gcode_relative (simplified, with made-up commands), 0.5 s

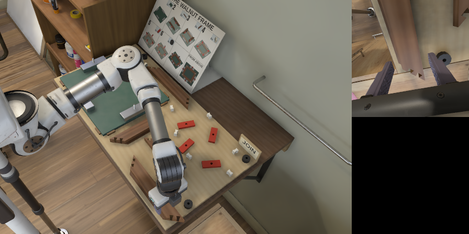R 511 -334 69, 1 0 -100, 100 4 1, 62. Base. Camera 260 -658 1028, 39 49 -78, 82 -58 5

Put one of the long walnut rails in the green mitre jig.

G91 G1 X-0.8 Y-1.0 Z-26.3
